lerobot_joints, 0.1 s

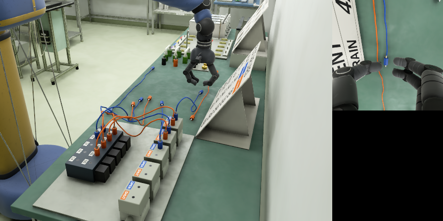R joints 86 -8 -128 30 -65 29 -34, 1013 30 52, 0 0 -100, -98 18 0, 24, tips 0 -24 159, 15 22 160, -15 22 160. Torso joints 845. Camera 1176 -1233 622, -22 84 -49, 97 26 2
{"j1.pos": 86.1, "j2.pos": -7.7, "j3.pos": -127.8, "j4.pos": 30.2, "j5.pos": -65.4, "j6.pos": 29.0, "j7.pos": -33.9, "grip.pos": 16, "thumb_x.pos": 0.0, "thumb_y.pos": -24.3, "thumb_z.pos": 158.6, "index_x.pos": 15.2, "index_y.pos": 22.2, "index_z.pos": 160.3, "middle_x.pos": -15.2, "middle_y.pos": 22.5, "middle_z.pos": 160.1, "t1.pos": 845.5}

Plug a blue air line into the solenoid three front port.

{"j1.pos": 86.0, "j2.pos": -5.9, "j3.pos": -125.8, "j4.pos": 33.5, "j5.pos": -63.8, "j6.pos": 25.1, "j7.pos": -32.6, "grip.pos": 15, "thumb_x.pos": 0.0, "thumb_y.pos": -24.3, "thumb_z.pos": 158.6, "index_x.pos": 15.2, "index_y.pos": 21.2, "index_z.pos": 160.3, "middle_x.pos": -15.2, "middle_y.pos": 21.5, "middle_z.pos": 160.1, "t1.pos": 845.5}
